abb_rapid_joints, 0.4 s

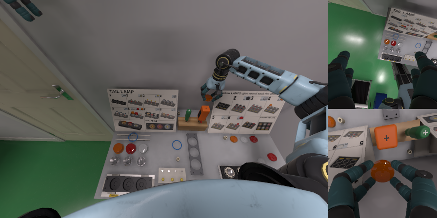R joints 76 65 -79 96 -96 89 141, 492 -339 256, 1 0 -100, 34 94 0, 30, tips 18 -23 131, 19 23 131, -19 22 131, -19 -21 131. L joints 149 24 -135 49 -43 115 -76, 490 285 647, 0 0 -100, 0 -100 0, 112, tips 19 66 131, 19 -66 131, -19 -66 131, -19 66 131. Torso joints 875. Base. Head -10 54. Camera 127 -14 715, 58 -11 -81, -18 -98 0
T_ROB_R: MoveAbsJ [76.5,64.5,-79.0,96.2,-96.4,88.6,141.3], vmax, fine, tool0;
T_ROB_R: g_MoveTo 29.9;
T_ROB_R: Set_thumb [18.5,-23.3,131.3];
T_ROB_R: Set_index [18.6,22.8,131.2];
T_ROB_R: Set_middle [-18.6,22.1,131.0];
T_ROB_R: Set_ring [-18.6,-21.3,131.1];
T_ROB_L: MoveAbsJ [148.6,24.4,-134.8,49.1,-42.9,114.8,-76.0], vmax, fine, tool0;
T_ROB_L: g_MoveTo 111.7;
T_ROB_L: Set_thumb [18.6,66.1,131.0];
T_ROB_L: Set_index [18.6,-66.1,131.0];
T_ROB_L: Set_middle [-18.6,-66.1,131.0];
T_ROB_L: Set_ring [-18.6,66.1,131.0];
Set_torso [874.6];
Set_base [0.0,0.0,0.0];
Set_head [-10.5,54.0];

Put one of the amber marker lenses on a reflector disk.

T_ROB_R: MoveAbsJ [70.3,87.7,-80.6,117.1,-95.2,81.2,109.2], vmax, fine, tool0;
T_ROB_R: g_MoveTo 15.1;
T_ROB_R: Set_thumb [18.4,-20.1,130.6];
T_ROB_R: Set_index [18.6,19.1,130.4];
T_ROB_R: Set_middle [-18.6,18.6,130.1];
T_ROB_R: Set_ring [-18.6,-17.9,130.3];
T_ROB_L: MoveAbsJ [148.4,24.3,-134.8,49.0,-43.0,114.7,-76.1], vmax, fine, tool0;
